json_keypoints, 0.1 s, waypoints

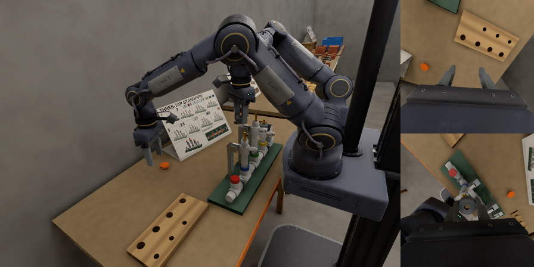R 321 153 311, 0 0 -100, 82 -57 0, 38. L 522 419 241, 0 -1 -100, -30 95 -1, 56. Base. Camera 19 824 628, 53 -72 -45, -83 -55 -9
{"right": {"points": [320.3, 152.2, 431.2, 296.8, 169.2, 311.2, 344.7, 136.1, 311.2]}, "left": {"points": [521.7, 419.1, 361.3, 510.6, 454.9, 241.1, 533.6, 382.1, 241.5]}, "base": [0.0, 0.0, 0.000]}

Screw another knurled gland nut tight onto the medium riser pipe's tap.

{"right": {"points": [303.1, 153.5, 393.9, 280.3, 161.3, 273.9, 326.2, 146.2, 273.9]}, "left": {"points": [521.9, 419.3, 360.9, 510.7, 455.1, 240.7, 533.7, 382.3, 241.1]}, "base": [0.2, -0.1, 0.000]}
